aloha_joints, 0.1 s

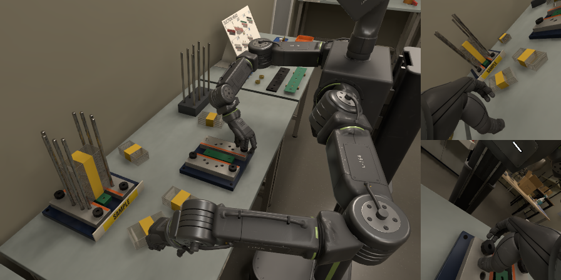R joints 86 0 -101 87 124 -74 -88, 321 117 54, 0 1 -100, -97 24 1, 39, tips 12 13 105, 20 65 105, 5 65 105, -8 34 56, -18 33 50. L joints 108 115 -106 96 102 -59 -34, 338 586 101, 0 0 -100, -98 20 0, 43, tips 13 -11 104, 20 -67 105, 5 -67 105, -8 -34 55, -18 -32 50. Torso joints 717. Base. Camera 103 882 691, 33 -72 -61, -91 -42 1
[1.885, 2.003, -1.852, 1.683, 1.782, -1.034, -0.594, 0.53, 0.013, -0.011, 0.104, 0.020, -0.067, 0.105, 0.005, -0.067, 0.105, -0.008, -0.034, 0.055, -0.018, -0.032, 0.050, 1.495, 0.001, -1.758, 1.516, 2.167, -1.288, -1.532, 0.48, 0.012, 0.013, 0.105, 0.020, 0.065, 0.105, 0.005, 0.065, 0.105, -0.008, 0.034, 0.056, -0.018, 0.033, 0.050, 0.717, 0.000, 0.000, 0.000]

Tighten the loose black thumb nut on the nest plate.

[1.885, 2.003, -1.834, 1.686, 1.780, -1.052, -0.586, 0.53, 0.013, -0.012, 0.104, 0.020, -0.067, 0.105, 0.005, -0.067, 0.105, -0.008, -0.033, 0.055, -0.018, -0.032, 0.050, 1.564, -0.108, -1.817, 1.418, 2.245, -1.429, -1.800, 0.48, 0.013, 0.013, 0.104, 0.020, 0.065, 0.105, 0.005, 0.064, 0.105, -0.008, 0.034, 0.056, -0.017, 0.033, 0.050, 0.712, 0.000, 0.000, 0.000]
